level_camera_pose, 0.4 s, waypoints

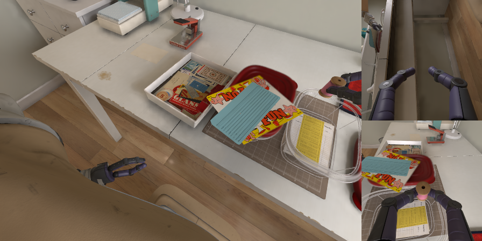R 347 256 259, -60 60 53, 65 -1 76, 11, tips 0 -12 145, 0 16 146. L -132 523 175, 94 9 32, -8 100 -4, 26, tips 0 22 146, 0 -21 146. Camera 1144, 0 83 55, 100 0 0
R587564315440560553565499576011t500500500i500500500 L467631294594509532492600496026t500500500i500500500

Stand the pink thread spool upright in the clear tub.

R582569300432559544554500584000t500509496i500486494 L467631294595508531493600497027
